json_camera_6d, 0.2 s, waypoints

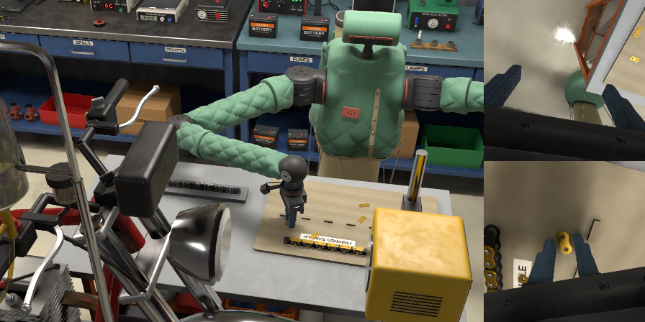R 156 191 1931, 1 80 61, -22 -59 78, 25. L 821 -10 1757, 1 80 61, -99 -7 10, 110. Base. Camera 1342, -1 -80 -60
{"right": {"position": [0.156, 0.191, 1.931], "rotation": [-0.975, 0.139, -0.171, -0.220, -0.589, 0.777], "gripper": 0.025}, "left": {"position": [0.821, -0.010, 1.757], "rotation": [-0.124, 0.602, -0.789, -0.992, -0.068, 0.105], "gripper": 0.110}, "base": [0.000, 0.000, 0.000]}

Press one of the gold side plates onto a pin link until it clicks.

{"right": {"position": [0.156, 0.191, 1.931], "rotation": [-0.975, 0.139, -0.173, -0.222, -0.588, 0.778], "gripper": 0.000}, "left": {"position": [0.820, -0.010, 1.757], "rotation": [-0.124, 0.601, -0.789, -0.992, -0.067, 0.105], "gripper": 0.110}, "base": [0.000, 0.001, 0.000]}
